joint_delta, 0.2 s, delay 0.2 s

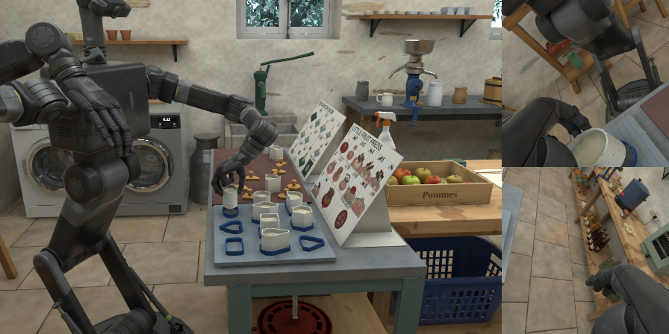R joints 138 84 -107 123 -93 84 -141, 371 -362 361, 0 0 -100, 100 0 0, 96, tips 15 -12 123, 21 106 124, 4 106 125, -13 107 122, -28 104 102. L joints 70 31 -79 83 110 -94 -98, 391 109 94, -1 0 -100, 87 50 -1, 40, tips 15 -18 124, 24 -73 125, 6 -73 125, -10 -43 56, -22 -42 51. Torso joints 380. Base. Camera 1005 -965 587, -42 85 -32, 89 45 0

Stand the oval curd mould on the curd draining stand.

L491496497492491507491485t501480496i499510498m499509497r500500500l501500500 B500500500
